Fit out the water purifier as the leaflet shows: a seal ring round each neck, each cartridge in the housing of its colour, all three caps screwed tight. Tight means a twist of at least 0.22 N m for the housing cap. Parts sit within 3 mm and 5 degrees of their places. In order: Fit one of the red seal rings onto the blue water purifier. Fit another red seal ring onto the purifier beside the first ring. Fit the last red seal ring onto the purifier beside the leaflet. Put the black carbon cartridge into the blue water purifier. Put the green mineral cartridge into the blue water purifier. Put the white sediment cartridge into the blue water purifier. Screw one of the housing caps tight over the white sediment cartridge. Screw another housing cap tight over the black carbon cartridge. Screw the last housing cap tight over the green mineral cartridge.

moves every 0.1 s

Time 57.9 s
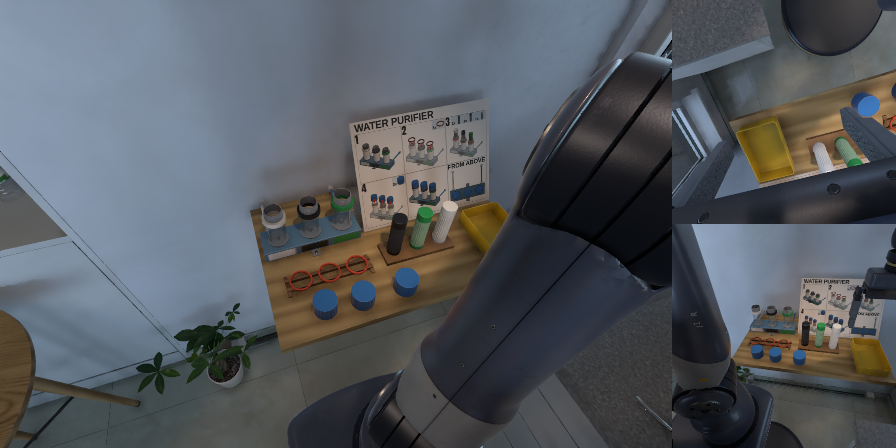C548 R599603342500600500405500470110e540527284 E482549

hold
hold
hold
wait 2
R493501501500503500470
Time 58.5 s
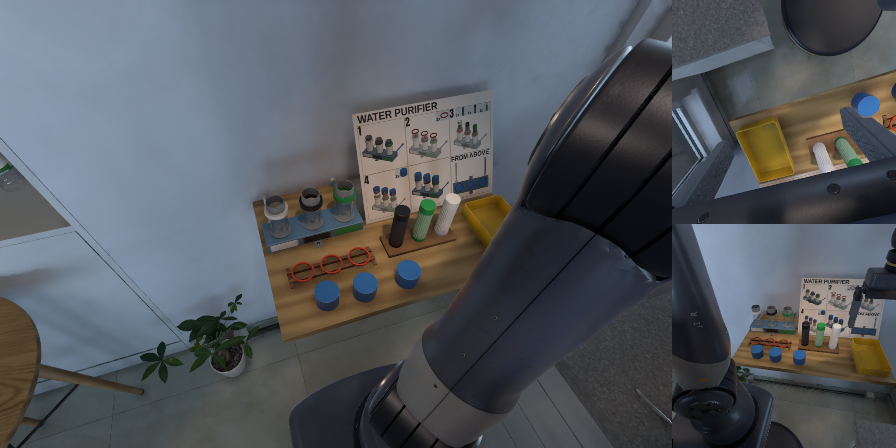C549 R600602342500600500404500472110e540526284 E483550

R486502503500506500500
R478503505500509500500
R471504506500512500500
R465505507500514500500
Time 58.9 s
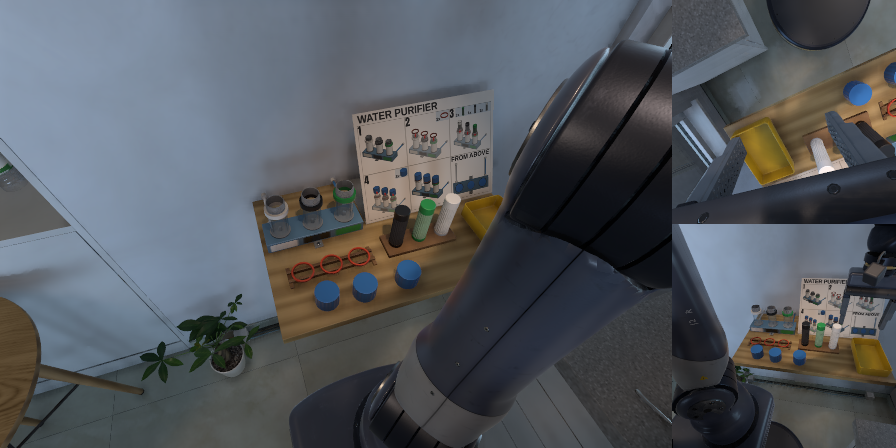C549 R591604344500600500401500484082e536525282 E483550

R462505508500515500500
R461506508500516500500
R462506508500516501500
R461507508500516501500
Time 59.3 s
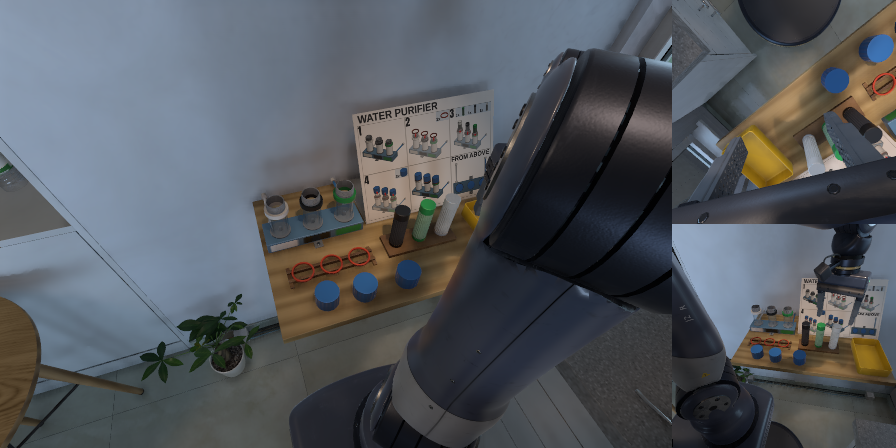C549 R574607348500600499400501508080e531524279 E483550

R461506508501516500500
R461506508501516500500
R461506508500516501500
R462506508500516501500
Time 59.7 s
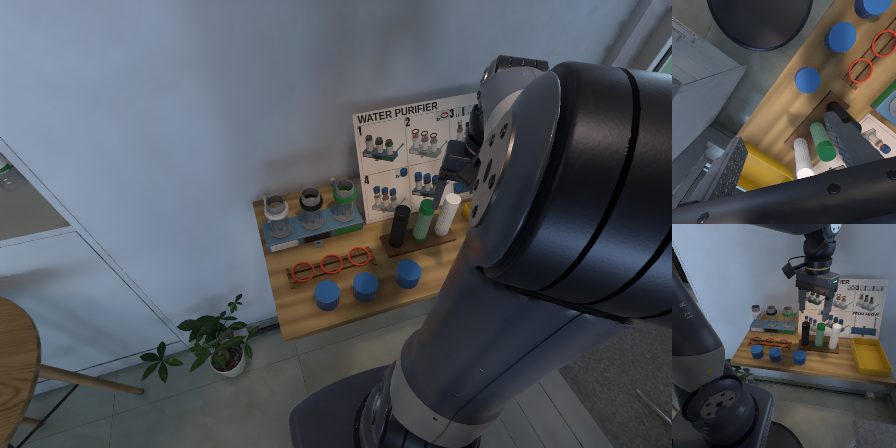C549 R555610352501600499406501535080e529524276 E483550

R462506509500516501500
R462506508500516501500
R463506508500516501500
R467505508500514500500
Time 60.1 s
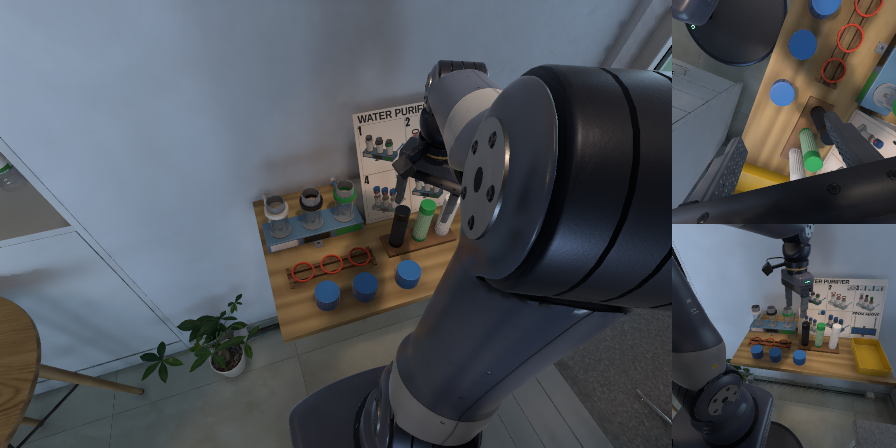C549 R538612356500600499418501557080e528524277 E483550

R473504507500511500500
R481502505501508501500
R487501503501506501500
R493501501
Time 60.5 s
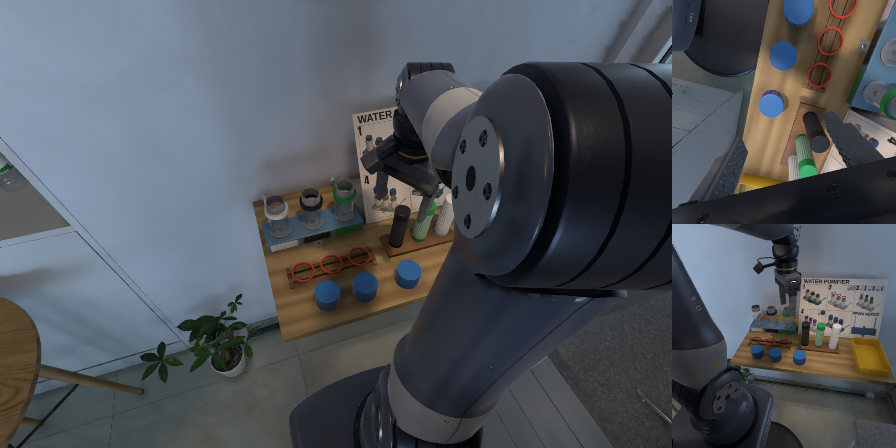C549 R531613358500600500424500565080e527524279 E483550

R498500500
hold
hold
R493503501500502500500
R484507501500505500500
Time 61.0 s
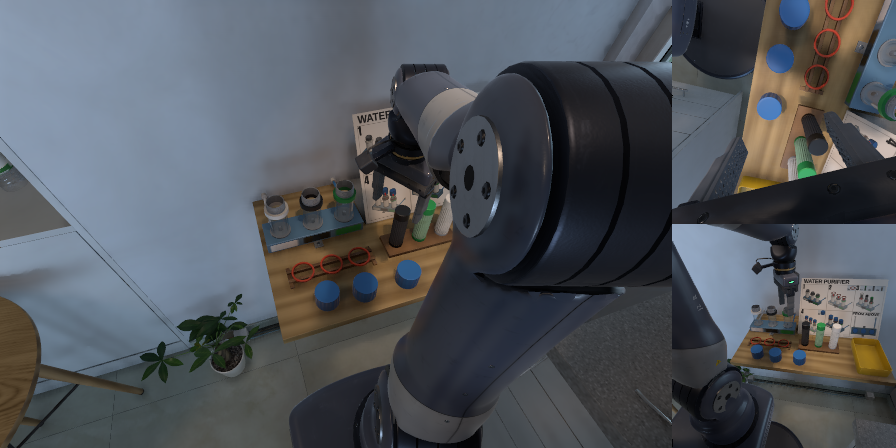C549 R528615358500600500426500568080e527524279 E483550

R475511502500508500500
R468514502500511500500
R463517502500513500500
R460518502500514501500
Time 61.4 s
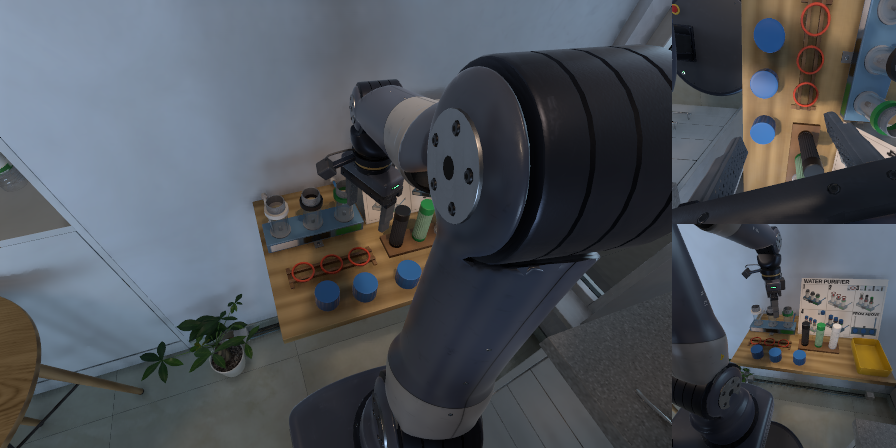C549 R513621359501600499439501579080e525525283 E483550

R458519502500514501500
R458519502500514501500
R458519502500514501500
R459519502500514501500
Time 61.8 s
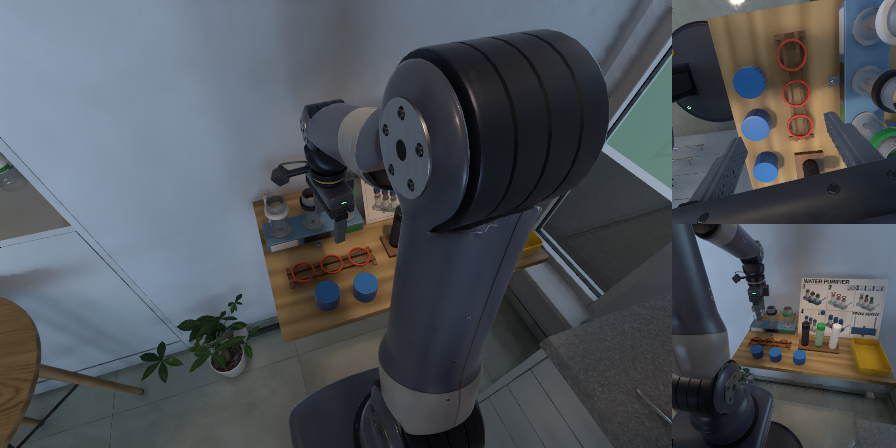C549 R497629360500600499455501589080e520527292 E483550

R464516502500512501500
R470513502501510501500
R479510501501507500500
R485507500500505500500
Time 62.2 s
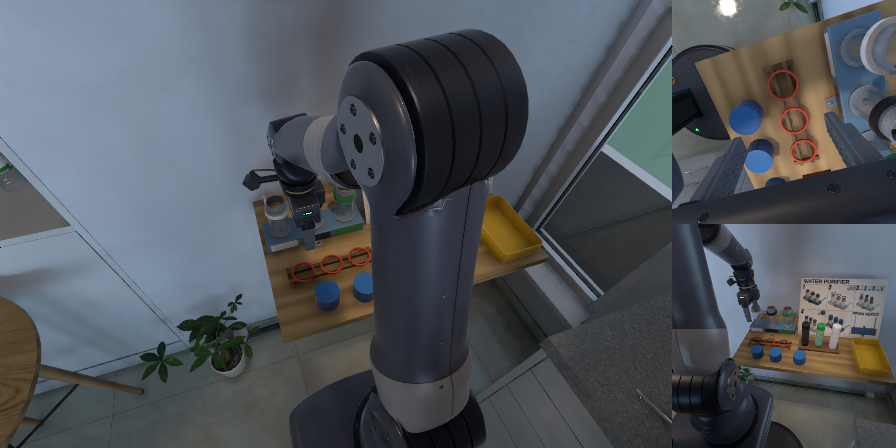C549 R483635361500600500470500595080e514529298 E483550

R493503500
R499500500500501501500
hold
hold
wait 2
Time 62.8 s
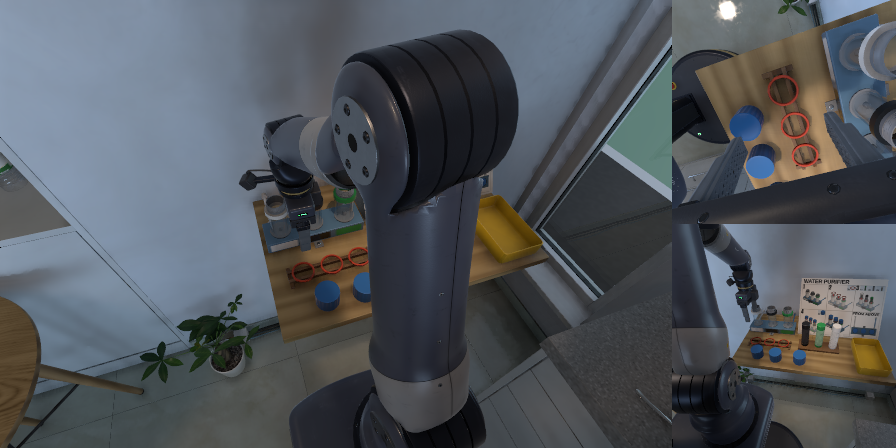C549 R481636361500600500472500596080e513529299 E483550

hold
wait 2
R501507500500500500494
R501516500
R500525499
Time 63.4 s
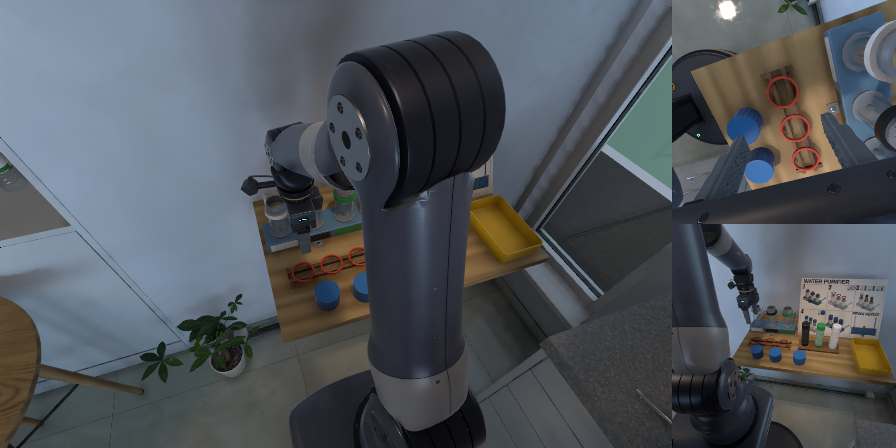C549 R481639361500600500472500596074e512530301 E483550

R500532498
R499538499
R499541499
R499538498
